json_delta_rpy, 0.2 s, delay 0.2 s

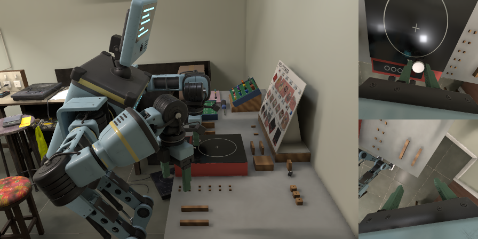R 377 -460 196, -1 0 -100, 70 -71 -1, 80. L 416 -72 116, 0 0 -100, 1 -100 0, 31. Base. Camera 482 -1143 673, -11 91 -39, 99 9 -7

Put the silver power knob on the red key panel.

{"left": {"position": {"x": -17.5, "y": -17.0, "z": -9.3}, "grip": 0.19}}
